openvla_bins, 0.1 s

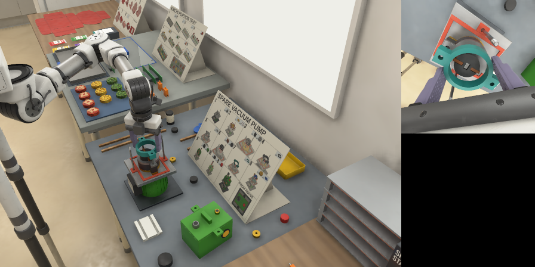R -183 41 1202, 3 80 60, 96 15 -25, 76. Base. Camera 953, -3 -80 -60

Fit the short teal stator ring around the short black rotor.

128 130 129 128 128 128 152 128 128 128
